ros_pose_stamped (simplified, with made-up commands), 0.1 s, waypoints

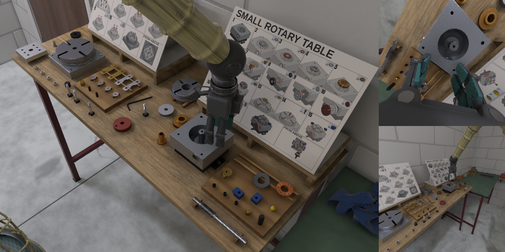R 716 -594 981, 0 0 -100, 95 31 0, 58. Base. Camera 181 -946 1650, 53 45 -71, 65 -76 0
pose: {position: {x: 0.7160, y: -0.5937, z: 0.9815}, orientation: {x: -0.586, y: -0.811, z: -0.001, w: 0.001}}
gripper: {position: 0.0583}
base: {forward: 0.0000, left: 0.0000, turn_left: 0.000}

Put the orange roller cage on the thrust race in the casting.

pose: {position: {x: 0.7232, y: -0.6649, z: 0.9750}, orientation: {x: -0.609, y: -0.793, z: -0.001, w: 0.001}}
base: {forward: 0.0000, left: 0.0000, turn_left: 0.001}
